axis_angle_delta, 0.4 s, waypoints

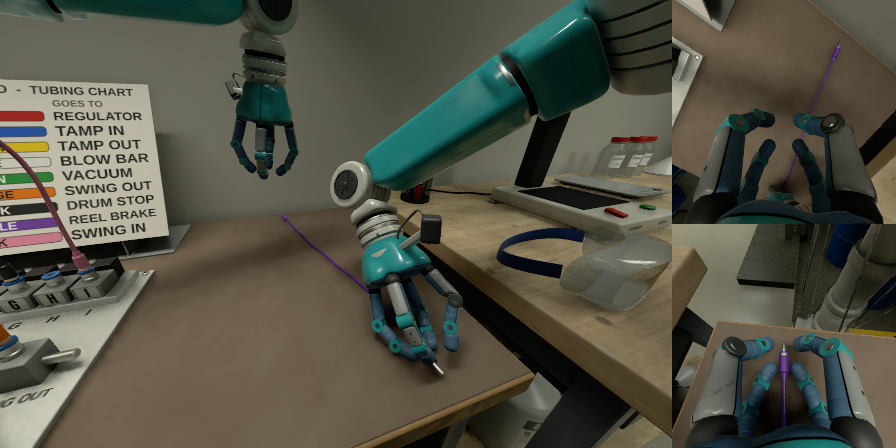R 338 -103 21, -70 -31 -64, 13 83 -54, 29, tips 0 -23 123, 23 0 123, 0 20 122, -20 0 122. L 564 122 174, 13 16 -98, 99 9 14, 32, tips 0 22 123, 23 0 123, 0 -23 123, -23 0 123. Base. Head 0 25. Camera 168 0 251, 91 0 -42, 0 -100 0

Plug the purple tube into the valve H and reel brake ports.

right position: -0.1 -0.1 -0.5; gripper: 2.8; thumb: 0.0 0.4 0.0; index: -0.3 0.0 0.0; middle: 0.0 -0.1 0.1; ring: 0.1 0.0 0.1
left position: 0.1 0.0 -0.1; rotation: 0.20 0.98 -0.03 0.1; thumb: 0.0 -0.1 0.0; index: 0.0 0.0 0.0; middle: 0.0 0.0 0.0; ring: 0.0 0.0 0.0
base: 0.0 0.0 0.0
